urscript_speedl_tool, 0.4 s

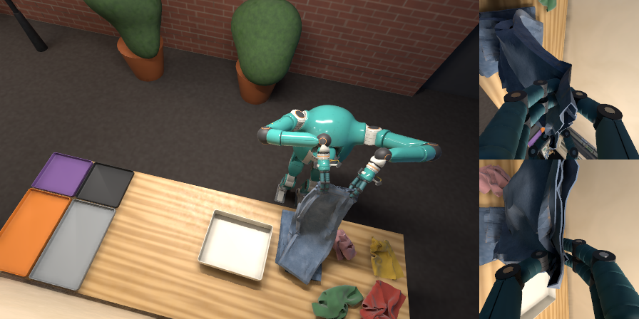R 475 1176 500, 8 60 -79, -15 -78 -61, 1, tips 0 -11 145, 12 7 147, -12 8 147. L 610 1173 470, -53 57 -62, -14 -78 -61, 0, tips 0 12 146, 12 -5 147, -12 -4 147. Base. Camera 2483, 5 87 48, 100 -5 0

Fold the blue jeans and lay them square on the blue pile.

speedl(in_tool([0.003, -0.097, -0.020, 0.09, 0.00, 0.03]), a=5) # right
rq_move(255) # right
set_thumb([0.000, 0.000, 0.000]) # right
set_index([0.000, 0.000, 0.000]) # right
set_middle([0.000, 0.000, 0.000]) # right
speedl(in_tool([-0.007, -0.093, -0.010, 0.09, 0.01, -0.04]), a=5) # left
rq_move(255) # left
set_thumb([0.000, 0.000, 0.000]) # left
set_index([0.000, 0.000, 0.000]) # left
set_middle([0.000, 0.000, 0.000]) # left
set_base([0.000, 0.000, 0.000])
